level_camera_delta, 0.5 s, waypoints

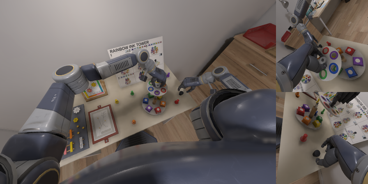R 343 599 356, -2 100 1, -97 -3 24, 31, tips 15 15 124, 15 78 125, 6 43 74, -10 40 66, -21 39 59. L 126 496 332, 3 100 0, -99 3 13, 12, tips 15 -28 124, 15 -66 125, 6 -45 63, -10 -42 56, -22 -41 51. Base. Head -15 60. Camera 657, 0 87 50, 100 0 0

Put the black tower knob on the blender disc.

R500500500t500500500m500500499r500500500l500500500 L497498460500542500488t502478493i504522493m500500500r500500500l501500500 B500500500 E500500
